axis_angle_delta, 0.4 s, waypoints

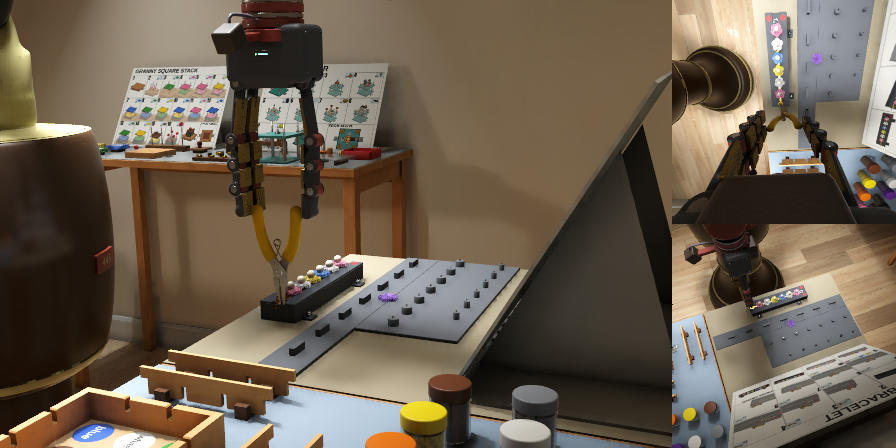R 498 -237 141, 0 0 -100, 94 -34 0, 59. Camera 636 -1063 287, -9 97 -21, 100 9 -2

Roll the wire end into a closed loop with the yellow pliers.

position: 0.4 -0.2 0.1; rotation: -0.01 0.00 -1.00 25.2; gripper: 5.9
